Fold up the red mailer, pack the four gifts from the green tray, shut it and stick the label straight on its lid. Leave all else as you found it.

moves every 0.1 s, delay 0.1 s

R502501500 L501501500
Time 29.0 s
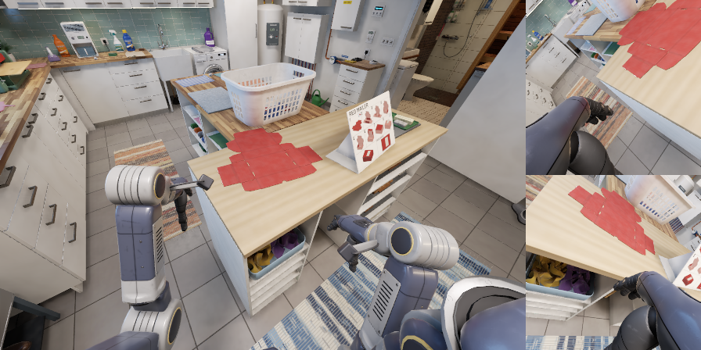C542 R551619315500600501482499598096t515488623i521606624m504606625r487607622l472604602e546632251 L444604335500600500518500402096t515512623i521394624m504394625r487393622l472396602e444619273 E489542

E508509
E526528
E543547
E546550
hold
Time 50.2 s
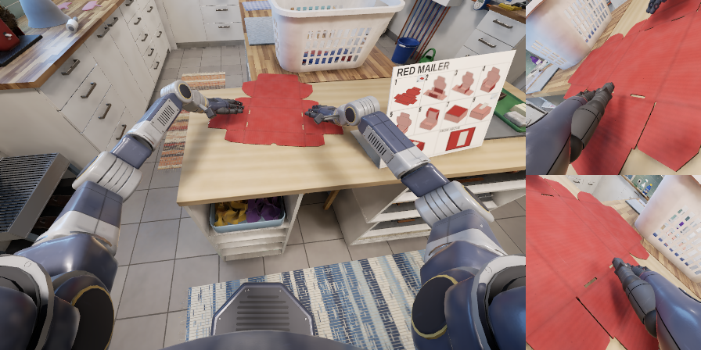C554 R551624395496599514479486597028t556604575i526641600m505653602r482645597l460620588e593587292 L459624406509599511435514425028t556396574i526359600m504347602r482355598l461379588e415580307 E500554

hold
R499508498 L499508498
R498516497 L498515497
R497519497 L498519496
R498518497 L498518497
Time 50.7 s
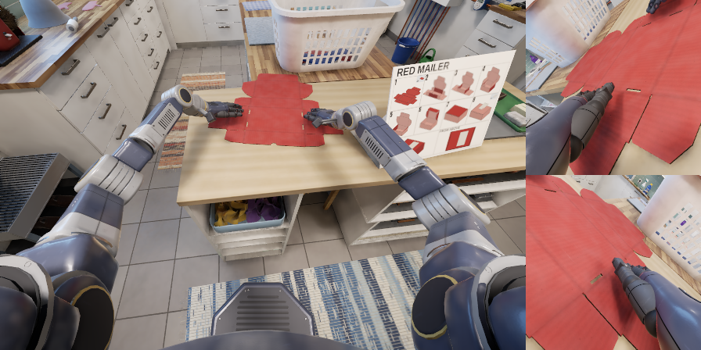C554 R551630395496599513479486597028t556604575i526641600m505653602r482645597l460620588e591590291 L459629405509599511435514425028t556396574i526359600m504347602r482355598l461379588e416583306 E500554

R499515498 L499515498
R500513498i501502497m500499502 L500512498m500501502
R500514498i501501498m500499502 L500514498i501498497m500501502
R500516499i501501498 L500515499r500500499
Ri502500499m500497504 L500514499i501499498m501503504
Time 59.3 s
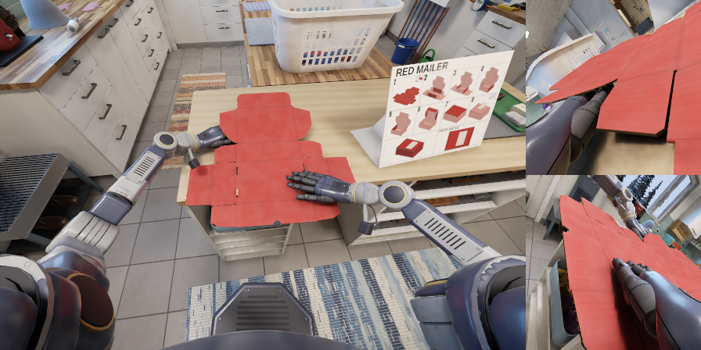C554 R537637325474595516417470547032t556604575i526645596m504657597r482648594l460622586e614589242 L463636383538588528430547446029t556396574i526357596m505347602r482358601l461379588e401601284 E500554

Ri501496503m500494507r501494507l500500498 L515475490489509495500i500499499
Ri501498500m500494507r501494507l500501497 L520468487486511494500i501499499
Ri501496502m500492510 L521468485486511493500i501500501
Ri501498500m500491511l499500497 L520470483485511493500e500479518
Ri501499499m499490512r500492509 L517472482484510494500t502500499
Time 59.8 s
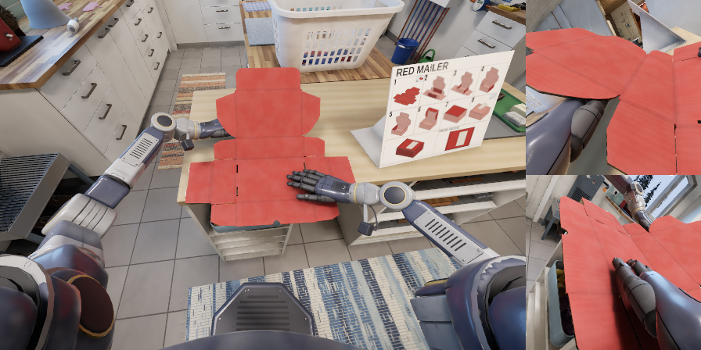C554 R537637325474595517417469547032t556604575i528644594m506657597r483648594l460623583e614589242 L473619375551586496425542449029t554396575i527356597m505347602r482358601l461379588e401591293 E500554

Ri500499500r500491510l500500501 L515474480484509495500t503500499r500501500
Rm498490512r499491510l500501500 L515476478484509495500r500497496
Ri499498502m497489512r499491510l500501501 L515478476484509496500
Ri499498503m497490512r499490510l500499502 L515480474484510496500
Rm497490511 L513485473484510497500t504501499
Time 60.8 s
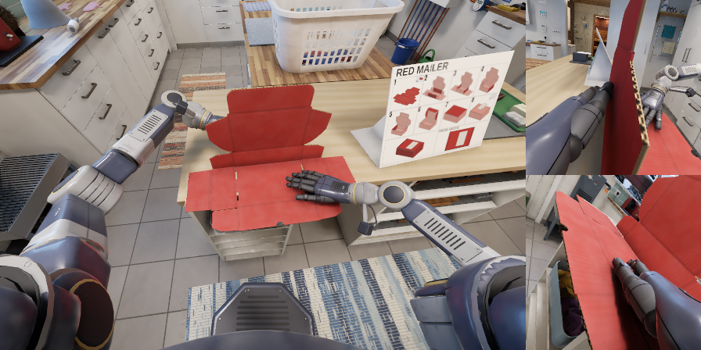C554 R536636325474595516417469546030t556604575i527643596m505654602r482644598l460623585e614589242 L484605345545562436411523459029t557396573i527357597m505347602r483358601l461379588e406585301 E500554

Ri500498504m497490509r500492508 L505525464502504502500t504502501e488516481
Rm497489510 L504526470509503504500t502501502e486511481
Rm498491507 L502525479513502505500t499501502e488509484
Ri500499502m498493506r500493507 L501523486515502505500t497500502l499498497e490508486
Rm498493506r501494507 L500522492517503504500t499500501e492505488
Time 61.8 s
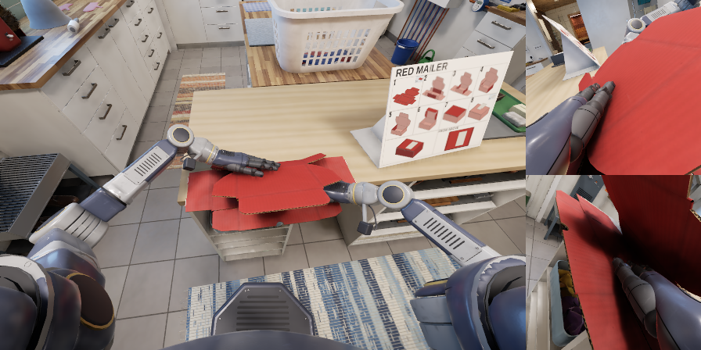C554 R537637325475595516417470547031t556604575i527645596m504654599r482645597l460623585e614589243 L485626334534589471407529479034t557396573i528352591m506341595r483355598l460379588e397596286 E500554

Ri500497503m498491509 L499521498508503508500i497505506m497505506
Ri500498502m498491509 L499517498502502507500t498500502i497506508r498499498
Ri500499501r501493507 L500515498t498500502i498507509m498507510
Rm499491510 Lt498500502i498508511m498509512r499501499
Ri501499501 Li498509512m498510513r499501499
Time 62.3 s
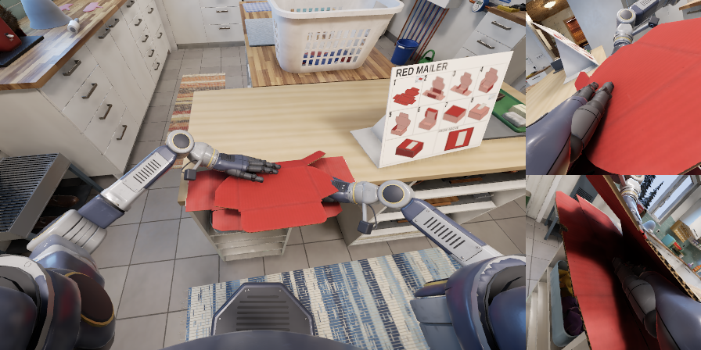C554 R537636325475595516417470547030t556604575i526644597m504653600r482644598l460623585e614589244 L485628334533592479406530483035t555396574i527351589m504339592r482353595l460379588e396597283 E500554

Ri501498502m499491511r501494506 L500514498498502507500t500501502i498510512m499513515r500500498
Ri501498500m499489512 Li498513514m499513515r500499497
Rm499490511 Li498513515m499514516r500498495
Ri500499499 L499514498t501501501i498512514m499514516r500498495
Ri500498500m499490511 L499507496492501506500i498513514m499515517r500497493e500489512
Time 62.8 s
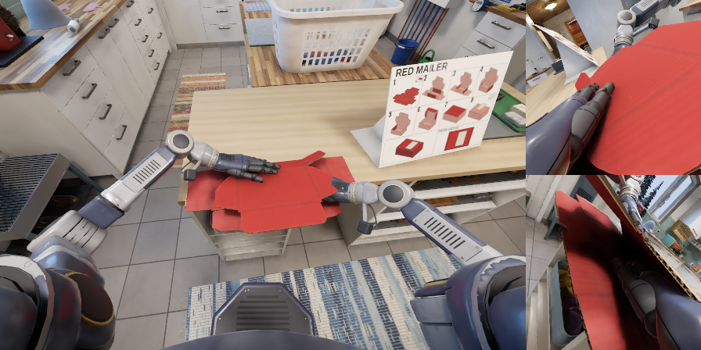C554 R537636325475595516417470547030t556604575i527644595m504655600r483645597l460623585e614589244 L485627334534592479406531483035t556396575i527352591m504341594r482353596l460379588e396597283 E500554

L500498494485500504500i498514515m499516518r500496493
Rm499489512 L498489499481499502500i499515515m500516517r500500499
Rm499488512 L495482505481499501500t499499499i500514513m501516516r501503505l500498497
Ri500499502 L488475516486498500500i500511510m501514513r501505507
Ri499499503m499487513 L482469525492498500500i500508507e500475521
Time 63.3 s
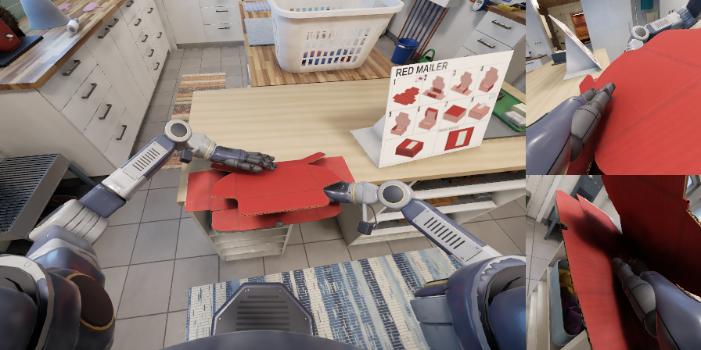C554 R537637325475595516417470547031t556604575i527643595m505655600r483645597l460623585e614589243 L482616337538581456408527471017t556396575i525368608m504359614r482354596l460379588e397592289 E500554

L477467531500499502500t500500499i500504503m501500500e497470520
Ri499498503r499493508 L475471532507499504500i501500500m501492494e496471515
Rm498487513 L476480531509498504500i501494495m500490491e498477512
Ri499497503m498486514 L479490530509498503500i501491493m500491491e501483510
Ri499496505 L482498528508498503500t500500501i500491492m500494493e503488509
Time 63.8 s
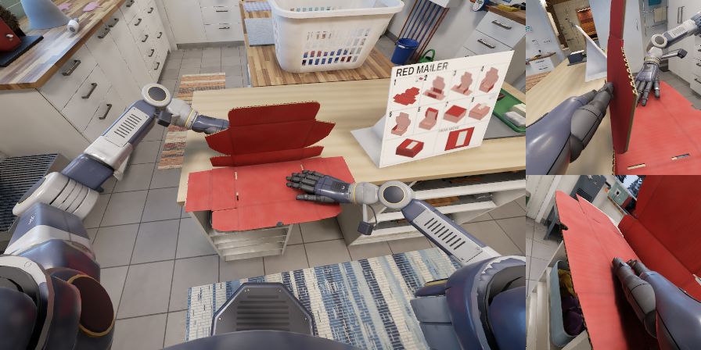C554 R537636325474595516417470547030t556604575i527643596m504655600r483645597l460623585e614589243 L470605353535587466408525472023t556396574i526365606m504351607r482355597l461379588e397580297 E500554

Rm499486514r499494507 L483502526508497503500i500491491m500496495e503492507
Rm499486514r499494506 L481505525508497503500e501492504
Ri500497504m499486514 L477506524508497503500m500499499
Ri500497504 L468507522508496504500t501500500
L459507519508496505500
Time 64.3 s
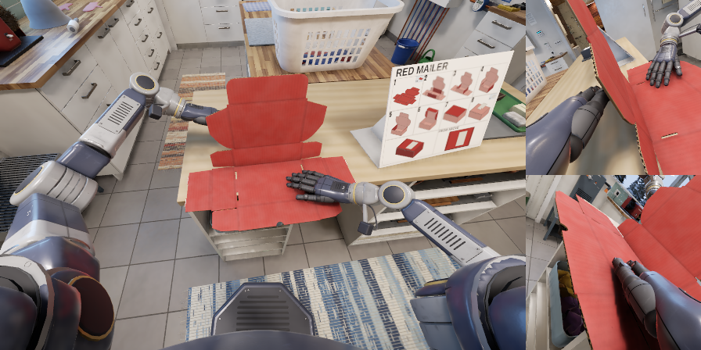C554 R537636325474595516417469547030t556604575i527643597m504654601r482645598l460623585e614589242 L458607367531593481408524470030t556396575i526357597m504347602r482355597l461379588e397576299 E500554

Ri500498503m499486513 L452506513508496504500e487492492
L449505506507496503500
L448504502507496503500t498499500
Ri500499502m499485514 L450503502508496502500
L466503501505497501500
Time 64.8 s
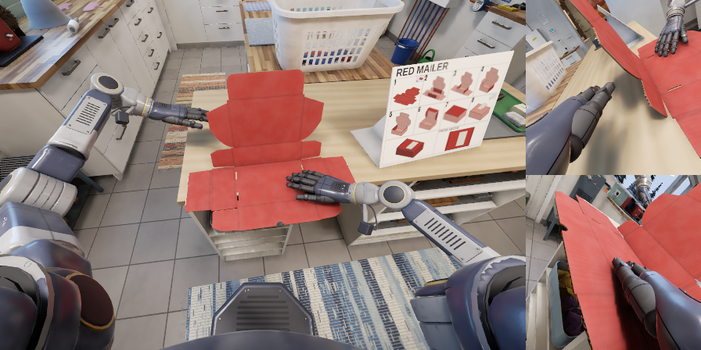C554 R537636325474595516417469547030t556604575i527644597m504654601r482644598l460623585e614589242 L431609372526596497409524466029t556396575i526357597m504347602r482355597l461379588e390575292 E500554

Ri500498503 L488502500502499501500t501500500
Rr499495505 L500502500
Ri500497503
Ri500498502 L501501500t499500500
Rm499485514 Lt498499500
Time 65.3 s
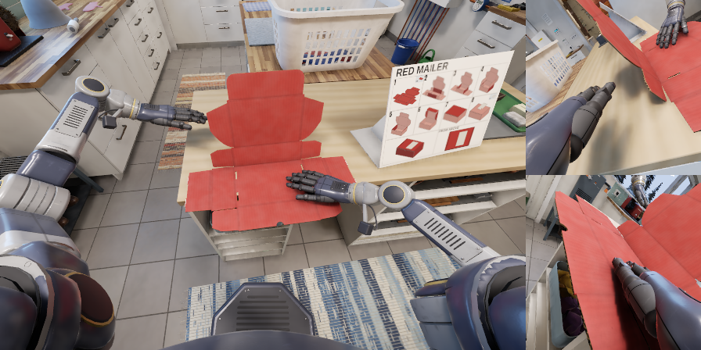C554 R537636325474595516417469547030t556604575i527644597m504654601r482644598l460623585e614589243 L427609372526597499409524466030t557397574i526357597m504347602r482355597l460379587e389575291 E500554

L501501500
Rr500495504 L502501501t500499500
Lt500500499
Lt501500500
Rm499484515r500494506 L500501500t499500500
Rr499495506
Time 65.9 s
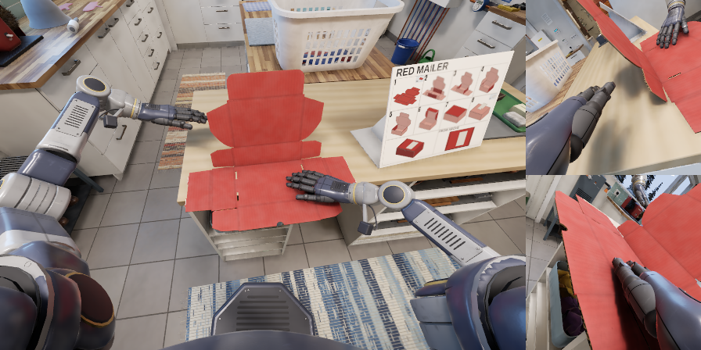C554 R537636325474595516417469547030t556604575i527644596m504654601r482644597l460623585e614589243 L428609372526597499409524466030t557397574i526357597m504347602r482355597l460379587e389575292 E500554

R503504498 L502499493500499500500
R503488499495499494500r500494506 L506493477501496501500t498499500e481505473
R501473500495498494500i500498501r500496504 L510487463502493501500t498499500e474508457
R491465503494494492500i500500499m499488510r500502498 L512482454503492501500e476510452
R480463507493489491500i500502498m500502499r500504496 L513481451503492501500t501500500e480508451
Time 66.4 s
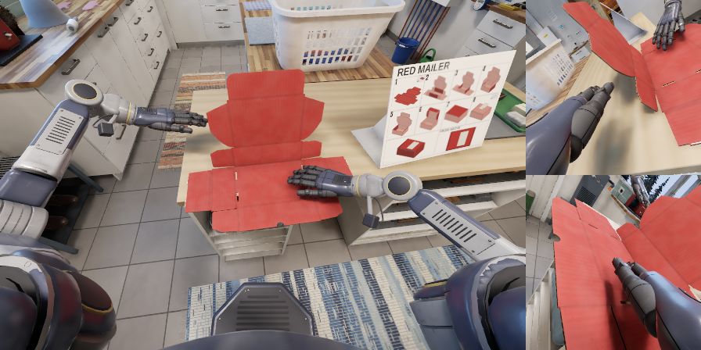C554 R536626325480597510413477544021t556604575i527641599m503638616r482640602l460623585e618580250 L431604358524597504412523458029t555396574i526357597m504347602r482355597l460378587e380578275 E500554

R475464510493486491500m501512489r500505495 L514482451503492501500t501500500e485506454
R475465512494485492500m501514487 L514482452503492501500e488504455
R475465512494486492500m501510490 L514483451502492501500t501500500e491502457
R475465511494486492500 L515484452502492501500e494500461
R475465511494486493500 L523491457502493500500t501501500e497500468
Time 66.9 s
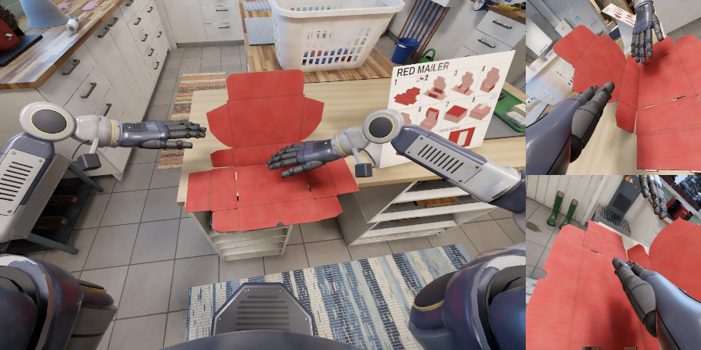C554 R521604332497600493402498518030t556604575i527644597m505653602r482645598l460623585e611561283 L439593331520597514420524445030t558397574i526357597m504347602r482355597l460378587e374580250 E500554

R476468510495487493500 L532501464501495500500t499500500
R485480506497492496500 L540508470500496500500
R495494501499497499500 L543512473500497500500
R502501499 L545513474500497500500t497499500
L546513474500497500500t500500501
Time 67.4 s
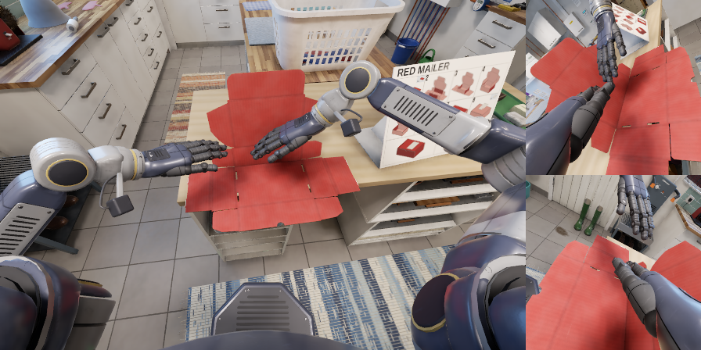C554 R516597334502599489400503508030t556604575i527644597m505653602r482645597l460623585e603554295 L458598316518597515424524439029t556396574i526357597m504347602r482355597l460378587e374583246 E500554

L545514474500497500500t501500500
L541513475500497499500t501500500l500498497e509508531
L525507485500497499500
L508503494t501500500
hold
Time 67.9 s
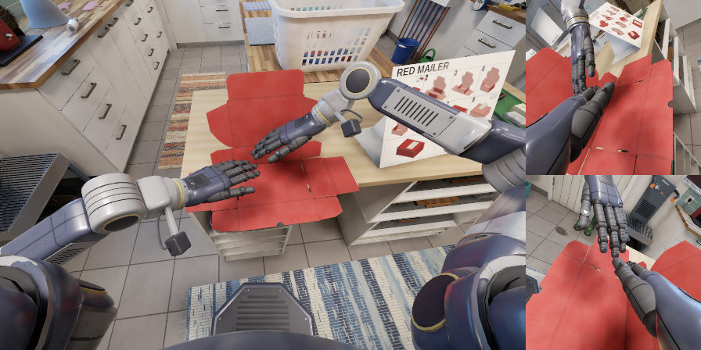C554 R516597334502599489400503508030t556604575i527644597m505653602r482645597l460623585e603554294 L475602307518597516427524436029t557396574i526357597m504347602r482355597l461378587e377586257 E500554

hold
Lt499500500
L500501500
hold
hold
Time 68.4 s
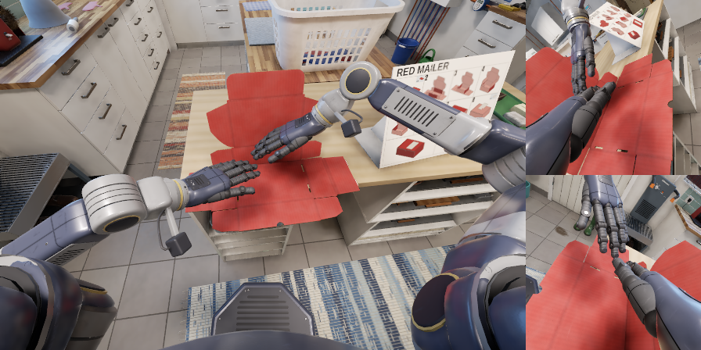C554 R516597334502599489400503508030t556604575i527644597m505653602r482645597l460623585e603555295 L475602307518597516427524436030t557397574i526357597m504347602r482355597l461378587e377587257 E500554

Lt497499500
Lt499499500
hold
hold
Rt503498501i500498502
Rt518481511i498490510m500494506r501498502
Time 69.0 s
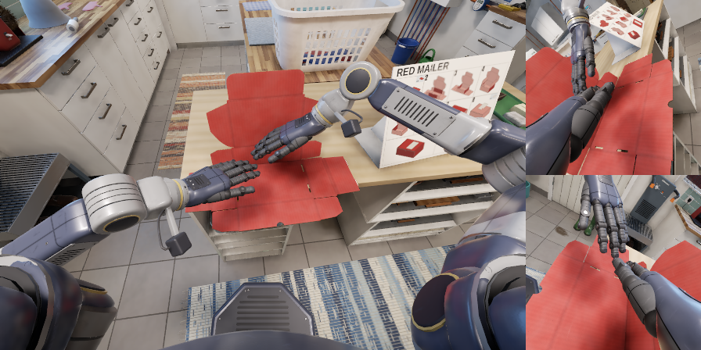C554 R516597334502599489400503508030t556603575i527643597m505653602r482645597l460623585e603555295 L475602307518597516427524436029t556396574i526357597m504347602r482355597l461378587e377586257 E500554

Rt521453530i497482517m500479516r502489510l502497504
Rt500424543i495473520m499463520r504479518l505493508
Rt457409540i496473517m499465515r504469520l509487513
Rt442427522i498483510m500477508r503478513l510485513
Rt458461506i499489505m500487503r502484507l507489509
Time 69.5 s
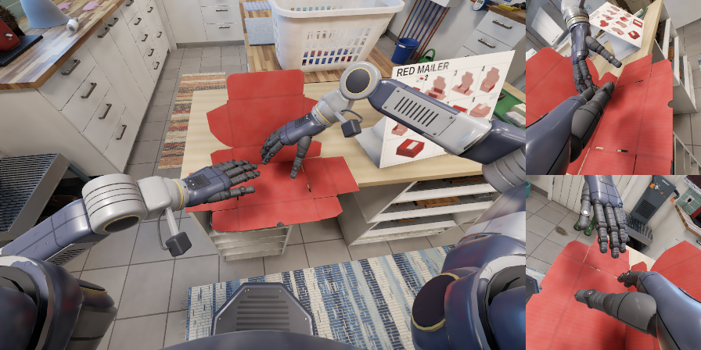C554 R516597334502599489400503508090t539507626i521611622m504613624r487615619l469611598e603555295 L475602307518597516427524436029t556396574i526357597m504347602r482355597l461378587e377587257 E500554

Rt483480497r501492502l503494505
Rt491492497
hold
Rt495498499 Lt501501501i500501501l499499499
Lt512510505i497506507m500512511r500503504
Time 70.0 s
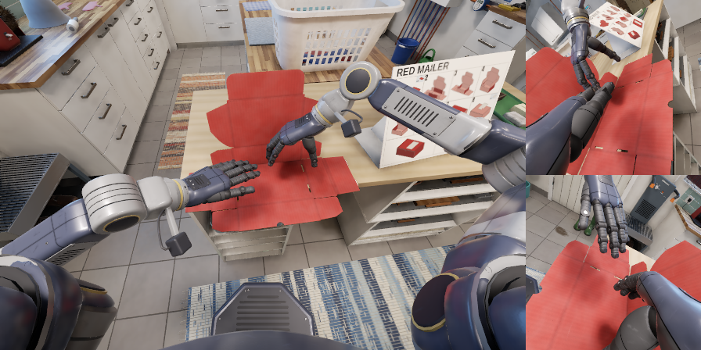C554 R516597334502599489400503508096t516488623i521606624m504606626r488607621l471604602e603555295 L475602307518597516427524436029t556396574i526357597m504347602r482355597l461378587e377587257 E500554

Lt523536522i494514514m499555524r501532521l501513510
Lt512565539i491528521m500596502r505581514l508552517
Lt476587545i492528519m502591466r507598475l517578493
Lt441583530m503554450r506568451l515566465
Lt446556511i498513506r503526458l516530457
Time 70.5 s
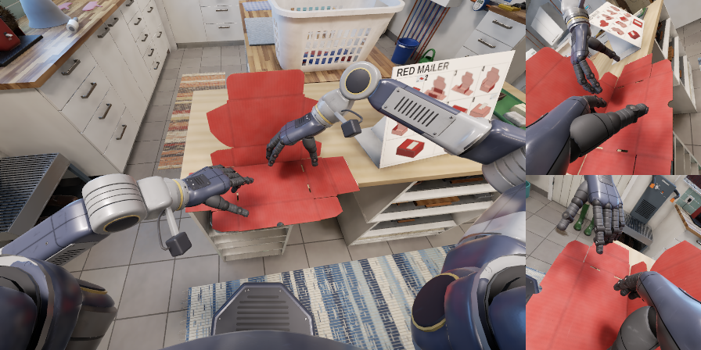C554 R516597334502599489400503508096t515487623i521606624m504606626r488607621l472605602e603555295 L475602307518597516427524436038t562471620i517385620m505449596r488450599l465449595e377587257 E500554

Lt471528499l507504476
Lt492511497m500501497r500501493
Lt495504499l501500498
Lt495501499m500500499
Ll500500499 B496495505
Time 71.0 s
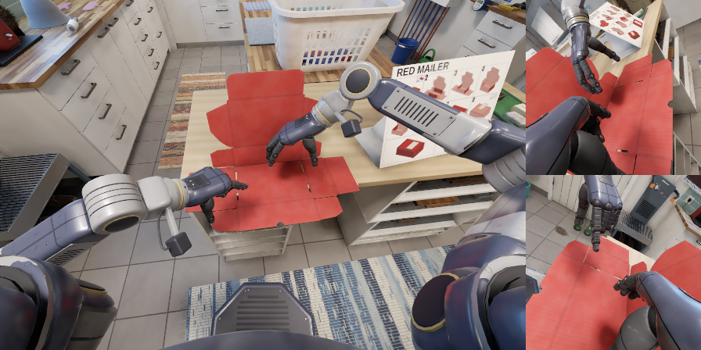C554 R516597334502599489400503508096t515487623i521606624m504606626r488607621l472605602e603555295 L475602307518597516427524436070t518512623i515396624m506457575r490460567l479461560e377587257 E500554

B487485515
R502501497 B477473526
B472467532
B473467531
B480475523
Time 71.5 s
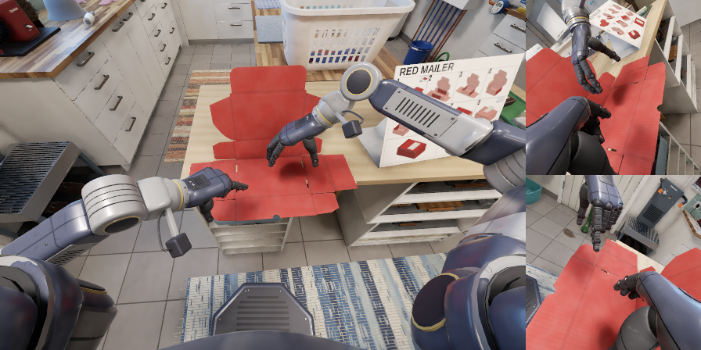C554 R517597334502599490400503508096t515487623i521606624m504606626r488607621l472605602e604555294 L475602307518597516427524436070t516512623i515396624m506456574r490460566l479461560e378587254 E500554

B491488512
hold
hold
hold
hold
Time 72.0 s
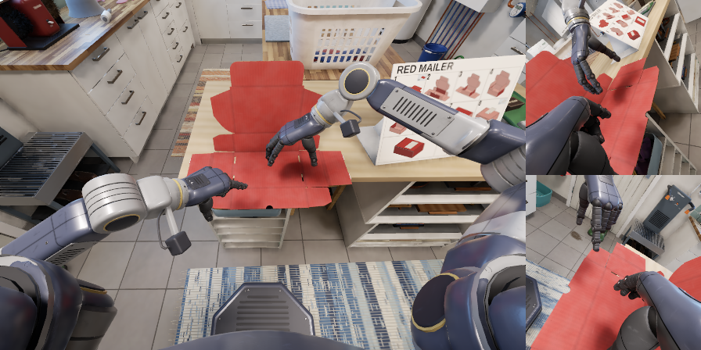C554 R517598334503599489400503508096t515487623i521606624m504606626r488607621l472605602e604555294 L475602307518597516427524435070t515512623i515396624m506456574r490460566l479461560e378586256 E500554

hold
hold
hold
hold
hold
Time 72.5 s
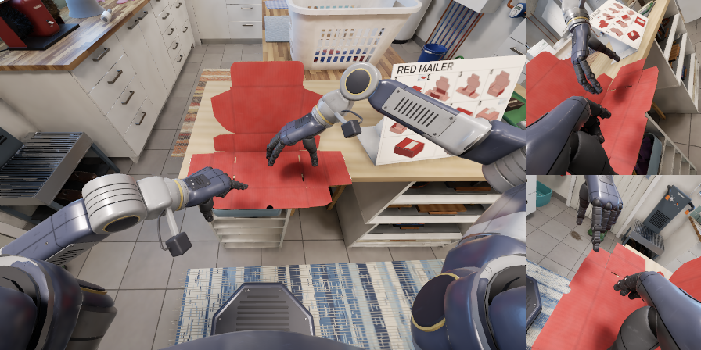C554 R516597334502599489400503508096t515487623i521606624m504606626r488607621l472605602e603555295 L475602307518597516427524436070t515512623i515396624m506456574r490460566l479461560e377587257 E500554

hold
hold
hold
hold
hold
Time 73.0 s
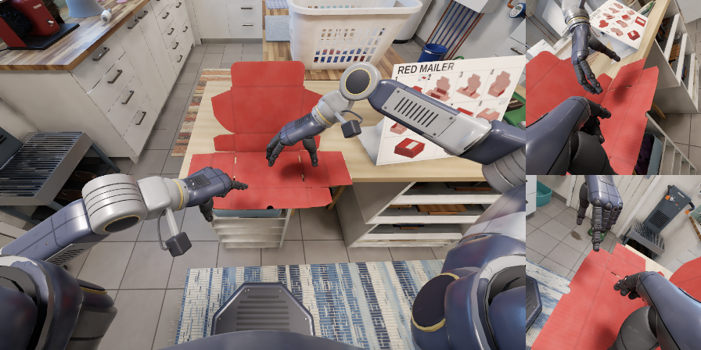C554 R516597334502599489400503508096t515487623i521606624m504606626r488607621l472605602e603555294 L475602307518597516427524436070t515512623i515396624m506456574r490460566l479461560e377587257 E500554

hold
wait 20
R486508511500502500500t500510502i500492502m500496500r500495500l500497502 Lt500490502i500504501
R472516523500504500500t500518502i500483502m500488500r500487500l501491505 Lt500484501i500512501
R466519527500504500500i500485501r500487500 Lt499483496i499512500
R466519527500505500500t499512500i500489500m500489500r500487500l501491504e469504523 L501503500t499487492
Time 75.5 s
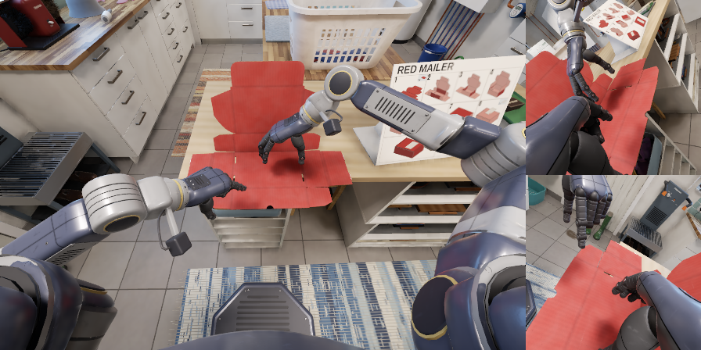C554 R507602343502599489401503513076t516502625i521591626m504596626r488595621l472597606e594557302 L475602307518597516427524436050t515497624i515408626m506456574r490460566l479461560e377587257 E500554

R467519527501505500500t499510500i500491500m500489500r500487500l500490503e468501521 L514511502503498497500t501487483i500508489
R470520525501504500500t500505500i500496500m500488500r500488500l500490502 L527520505506496494500t501490486i501512482
R480528516501503500500t500505500i500497500m500490500r500495500l500492501 L533525506507495493500t500495492i501511484
R491536507t500503500i500496500m500495500r500497500l500495500 L533525506508495493500t499497497i500503493
R498529501t500503500i500498500m500500499 L531527505507496493500
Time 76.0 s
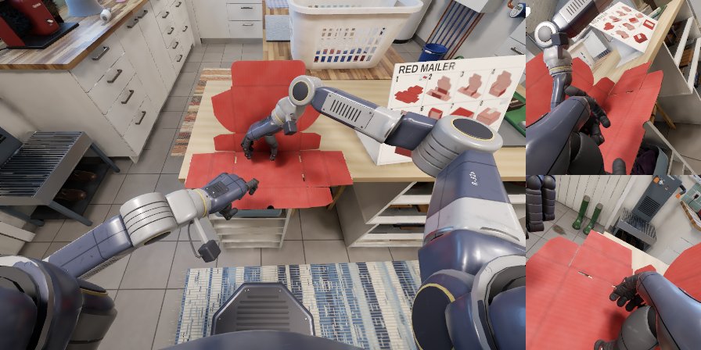C554 R494616353502599489402504519056t515512625i521583626m504582626r488582621l473584609e581562310 L488611311526593526435537434029t516484607i516423608m506456574r490460566l479461560e389603255 E500554

R500516499t501516498i500491499m500497499 L525530505506497494500t500495499i500504500m500500499r500499499l500500499
R500510499t500503500i500498500m500498500e499501500 L514535504t501499499i501502498m500501500r500499500l500500499
R500510499t501512498i500492499m500495500 L504538504t501495499i501504499m500500499r500499499
R501511499t500492501i500503500m500501501 L500526514t500501500i500500499m500500501r500500501l500500501
R502514499t500493500 L499510523t500501500
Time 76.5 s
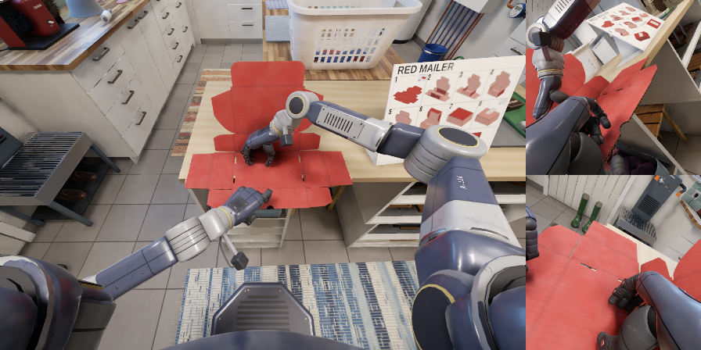C554 R493621354500600490402502519039t516522624i521575625m504577623r488581621l472583609e581566310 L495628316530590532439544434023t516479606i517425608m506457574r490459566l478461559e394609249 E500554

R503514499i500506500 L500501517
Rt499494500i500506501m500505503
Rt499493501i500507501 Lr500500499
Rt499493501i500507501m500507504
Rt499493501i500508501m499507504 L500500501
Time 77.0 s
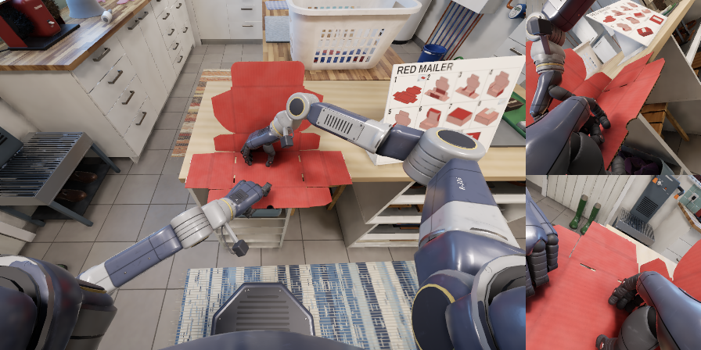C554 R493621355499600491402501519046t515517624i521577625m504577624r488581621l472583609e580566310 L495628320530590532438544434025t516481606i516425607m506456575r490460566l478461560e394609253 E500554

Rt499492500m499508504 L500493503
Ri501507500m499509504 L500485504
Rm499509504 L500483505
Rt500503500m499509504 L500482506
Rt501504500m499507503 L499482508501500499500
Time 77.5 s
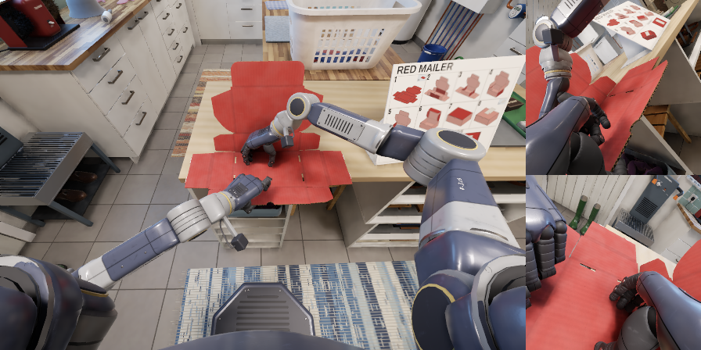C554 R493621355499600491402500519057t514509624i522585626m504577624r488581621l472583609e581566310 L495619323530590532439544434027t518483607i516425607m506456575r490460566l478461560e395609258 E500554

Rt501513500i499494500m500501502 L499483511502501498500t498498499
Rt502522497i499488499m500498500 L499486514504501497500
Rt502527495i499485498m500496500 L499488515505502495500t497497498
Rt501519497i500488499m500498501 L499489516507503493500
Rt499486502i500501501m499506503 L498490517509503492500
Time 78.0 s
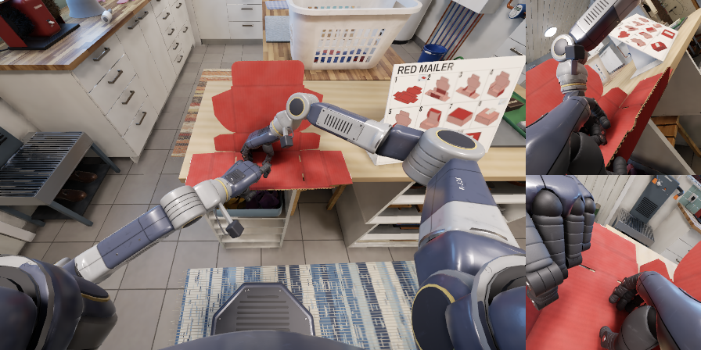C554 R493621355498600491402500519026t516534621i521578625m505574623r488580621l472583609e581566310 L495611330539583539441555441026t518482606i516425607m506456575r490460566l478461560e393606261 E500554

Rm499508503 L498492518510504491500
Ri500503501m499509503r500501501 L498494520510504490500t498498499
Rt500488501m499509503 L498498521510504489500
Rt500490500m499509503 L497502522510504489500t498497499
Rt500492500m499510503 L497508521511504488500t497498499
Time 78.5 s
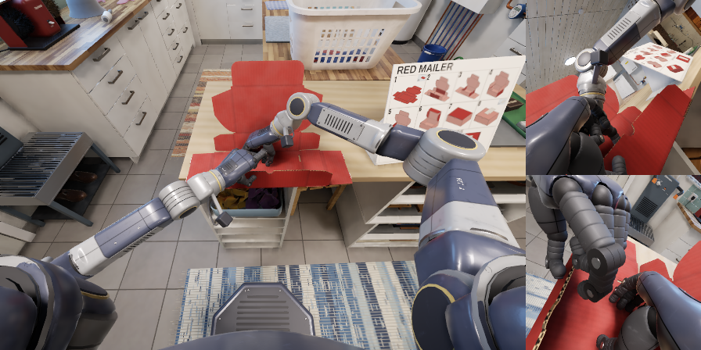C554 R493621355499600491402500519052t515512624i521581626m504577624r488582622l472583609e581566310 L494608340557566549450575457025t518481606i516425607m506456575r490460566l478461560e388601261 E500554

Rt500495500r500499500 L497512520510504488500
Rt500501500m499511504 L497514516509504490500
Rt500503500r500499499 L497514512507503492500t497500500
Rm500511504 L498514508504502496500
Ri501499500
